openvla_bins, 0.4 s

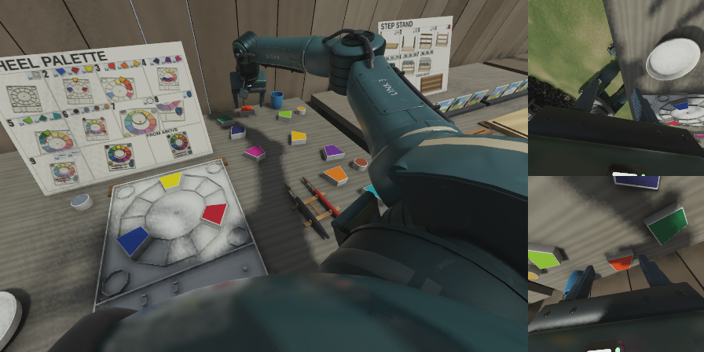R -55 -265 711, -5 36 93, -99 9 -8, 78. L -415 220 102, 36 73 58, 7 -64 77, 58. Base. Head -39 46. Camera 383, 0 -70 -72

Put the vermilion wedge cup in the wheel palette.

124 126 137 129 127 127 181 128 128 128 128 128 128 135 128 128 128 128 128
